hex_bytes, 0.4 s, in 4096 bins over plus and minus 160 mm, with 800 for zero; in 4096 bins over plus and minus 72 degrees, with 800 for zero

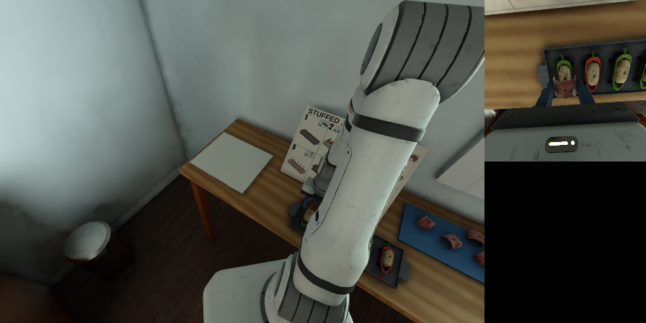R 250 673 377, 0 100 0, 82 0 -57, 43. Base. Head -9 48. Camera 1568, 0 75 66, 100 0 0

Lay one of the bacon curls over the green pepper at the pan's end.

7FB7FF8157F67FD7F4A4C800800800800800
